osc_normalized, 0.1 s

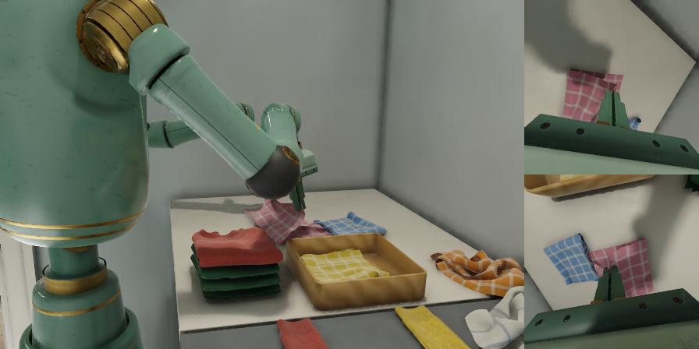R 478 -162 886, 27 -3 -96, -92 28 -26, 2. L 540 46 885, 43 -7 -90, 86 -26 43, 2. Base. Camera -233 -977 1222, 58 78 -24, 81 -59 1

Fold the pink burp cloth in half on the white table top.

[0.034, -0.010, -0.031, -0.002, -0.010, -0.001, 1.00, 0.035, -0.015, -0.029, -0.008, -0.008, 0.002, 0.99, 0.000, 0.000, 0.000]
